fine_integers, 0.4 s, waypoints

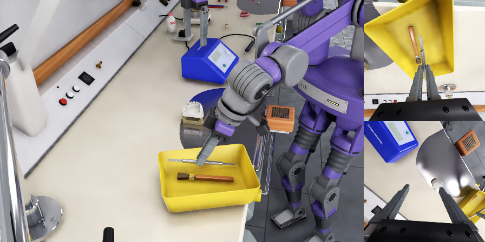R 536 -139 241, 0 0 -100, 0 100 0, 80. L 742 216 98, 33 -26 -91, 62 79 0, 8. Camera 1113 800 682, -40 -72 -56, -87 50 -3
53642,-13944,24099,-12,31408,7,8000,74209,21584,9772,8876,25728,-2015,766

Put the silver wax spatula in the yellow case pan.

53655,-13962,24126,-4,31410,5,8000,74159,24162,4597,9375,25603,-2111,0
